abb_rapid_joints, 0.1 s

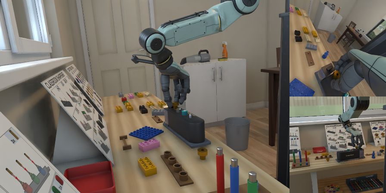R joints 12 24 54 -19 -110 147, 488 -168 114, 0 0 -100, -94 -34 0, 36, tips 20 29 149, 31 84 150, 9 84 149, -13 48 79. Torso joints 810. Base. Camera 955 542 325, -42 -88 -21, -89 45 -9
MoveAbsJ [11.8,24.4,53.7,-19.5,-109.6,147.3], vmax, fine, tool0;
g_MoveTo 36.0;
Set_thumb [19.8,28.8,148.6];
Set_index [30.7,83.7,149.8];
Set_middle [8.6,84.1,149.3];
Set_ring [-13.4,48.3,79.3];
Set_torso [810.1];
Set_base [0.0,0.0,0.0];

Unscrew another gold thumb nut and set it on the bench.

g_MoveTo 28.7;
Set_thumb [19.7,32.2,148.6];
Set_index [30.7,79.7,149.8];
Set_middle [8.6,80.3,149.3];
Set_ring [-13.9,48.3,78.6];
